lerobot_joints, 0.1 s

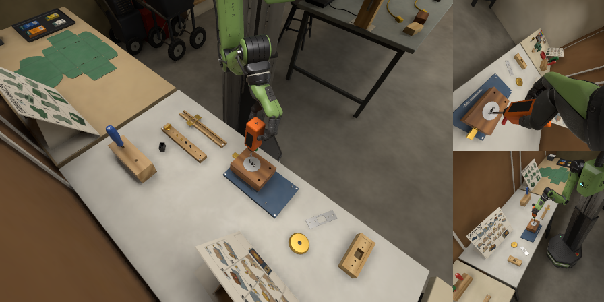R joints 7 -2 128 -93 -41, 478 -168 263, 19 -37 -91, 85 53 -4, 36, tips 15 19 124, 20 70 125, 3 70 125, -12 69 121. Torso joints 913. Base. Camera 867 -365 806, -53 13 -84, 24 97 1
{"j1.pos": 6.7, "j2.pos": -1.7, "j3.pos": 127.7, "j4.pos": -93.3, "j5.pos": -40.7, "grip.pos": 37, "thumb_x.pos": 14.7, "thumb_y.pos": 19.1, "thumb_z.pos": 124.3, "index_x.pos": 19.9, "index_y.pos": 69.9, "index_z.pos": 125.1, "middle_x.pos": 3.4, "middle_y.pos": 69.8, "middle_z.pos": 125.2, "ring_x.pos": -12.4, "ring_y.pos": 69.3, "ring_z.pos": 120.8, "t1.pos": 913.4, "forward.pos": 0.0, "left.pos": 0.0, "turn_left.pos": 0.0}

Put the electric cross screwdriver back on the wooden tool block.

{"j1.pos": 6.5, "j2.pos": -1.5, "j3.pos": 126.9, "j4.pos": -92.6, "j5.pos": -40.4, "grip.pos": 21, "thumb_x.pos": 19.7, "thumb_y.pos": 56.1, "thumb_z.pos": 112.3, "index_x.pos": 20.5, "index_y.pos": 48.8, "index_z.pos": 118.7, "middle_x.pos": 4.5, "middle_y.pos": 60.8, "middle_z.pos": 122.8, "ring_x.pos": -11.9, "ring_y.pos": 64.9, "ring_z.pos": 119.8, "t1.pos": 913.0, "forward.pos": 0.0, "left.pos": 0.0, "turn_left.pos": 0.0}
